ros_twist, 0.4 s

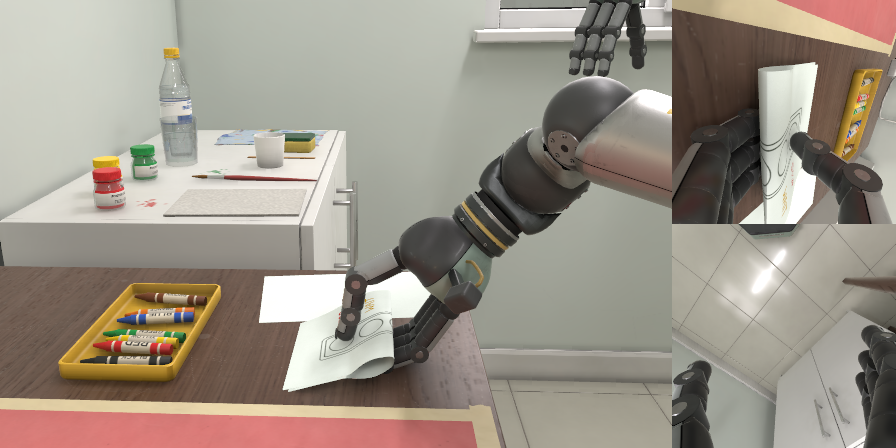R 558 51 1006, 0 0 -100, 0 100 0, 126, tips 0 -75 145, 23 74 147, 0 74 147, -23 74 147. L 463 667 784, 50 50 -71, 50 50 70, 8, tips 0 14 145, 23 -11 147, 0 -11 147, -23 -11 147. Camera 13 1084 1088, 73 -62 -29, -65 -76 -1

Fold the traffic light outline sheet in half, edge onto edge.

right_twist: {linear: {x: 0.000, y: -0.001, z: 0.000}, angular: {x: 0.00, y: 0.00, z: 0.00}}
right_gripper: {position: 0.126}
right_thumb: {thumb_x: 0.000, thumb_y: 0.000, thumb_z: 0.000}
right_index: {index_x: 0.000, index_y: 0.000, index_z: 0.000}
right_middle: {middle_x: 0.000, middle_y: 0.000, middle_z: 0.000}
right_ring: {ring_x: 0.000, ring_y: 0.000, ring_z: 0.000}
left_twist: {linear: {x: -0.007, y: -0.012, z: -0.005}, angular: {x: -0.38, y: 0.37, z: -0.01}}
left_gripper: {position: 0.065}
left_thumb: {thumb_x: 0.000, thumb_y: 0.034, thumb_z: -0.003}
left_index: {index_x: 0.000, index_y: -0.050, index_z: -0.007}
left_middle: {middle_x: 0.000, middle_y: -0.053, middle_z: -0.006}
left_ring: {ring_x: 0.000, ring_y: -0.053, ring_z: -0.006}
